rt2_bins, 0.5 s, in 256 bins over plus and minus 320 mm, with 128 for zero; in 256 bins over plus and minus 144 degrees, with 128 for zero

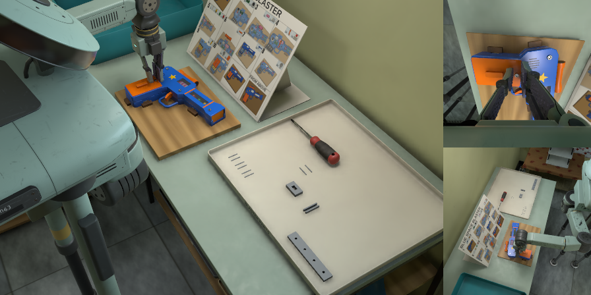R 552 365 79, 0 0 -100, 100 -10 0, 14. Base. Camera -41 -734 1004, 43 56 -71, 78 -62 -3

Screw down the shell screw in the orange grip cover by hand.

0 127 128 128 128 128 151 255 128 128 128
